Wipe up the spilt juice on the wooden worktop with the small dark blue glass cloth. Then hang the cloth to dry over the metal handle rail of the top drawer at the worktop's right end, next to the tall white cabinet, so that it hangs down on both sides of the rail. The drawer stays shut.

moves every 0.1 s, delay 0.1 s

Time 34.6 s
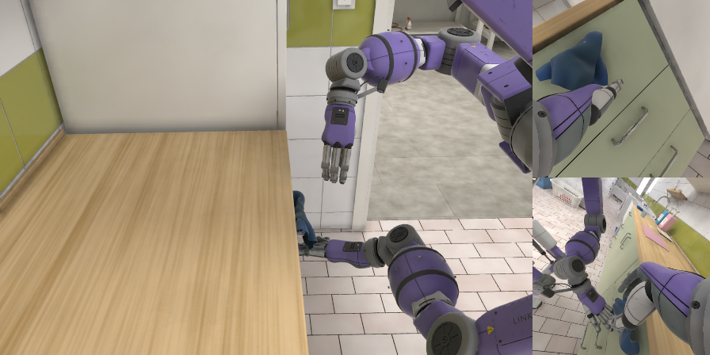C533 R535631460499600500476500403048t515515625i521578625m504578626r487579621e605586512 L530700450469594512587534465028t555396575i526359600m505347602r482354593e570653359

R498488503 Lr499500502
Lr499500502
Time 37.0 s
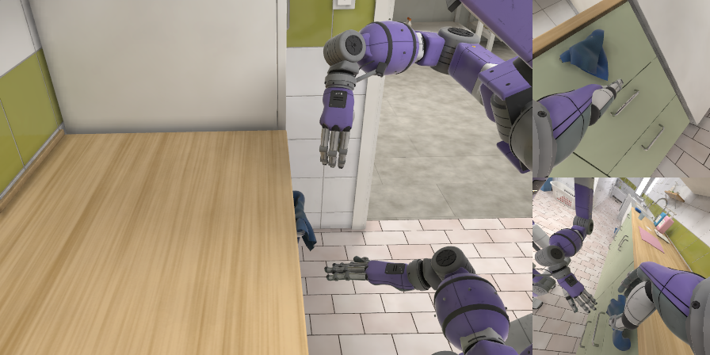C533 R534625462500600500476500403048t515515625i521578625m504578626r487579621e604586512 L553706436470595512588533465029t555396575i526359600m504345600r482355598e586663345

L508501482
hold
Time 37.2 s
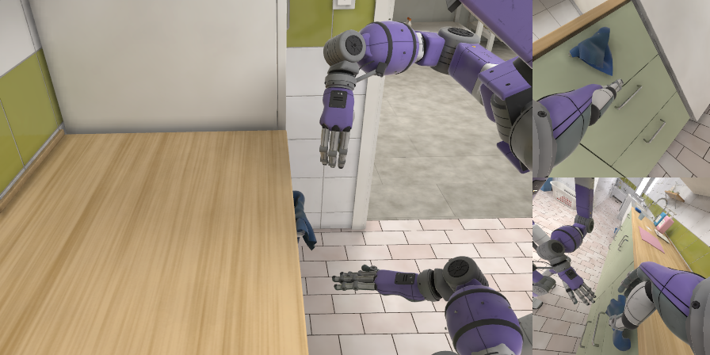C533 R534625462500600500476500403048t515515625i521578625m504578626r487579621e604586512 L556706429470595512588533465029t555396575i526359600m505345600r482355598e587664339

hold
hold
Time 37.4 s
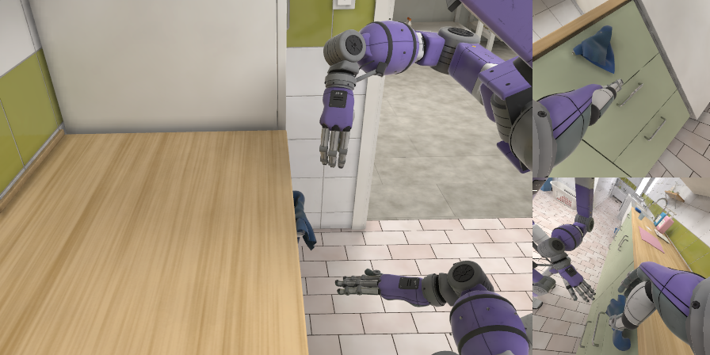C533 R534625462500600500476500403048t515515625i521578625m504578626r487579621e604586512 L557706427470595512588533465029t555396575i526359600m505345600r482355598e588664337

L500500500
hold
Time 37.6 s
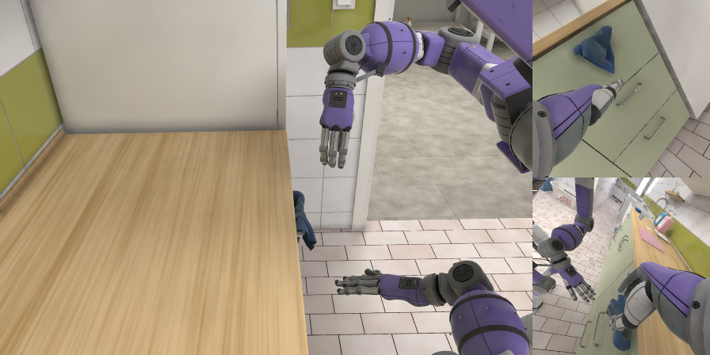C533 R534625462500600500476500403048t515515625i521578625m504578626r487579621e604586512 L557706427470595512588532465029t555396575i526359600m505345600r482355598e588664337

hold
L501500500
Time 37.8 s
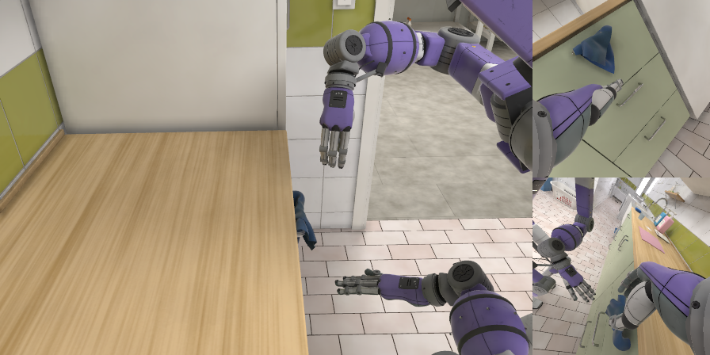C533 R534625462500600500476500403048t515515625i521578625m504578626r487579621e604586512 L557706427470595512588532465029t555396575i526359600m505345600r482355598e588664337

hold
hold
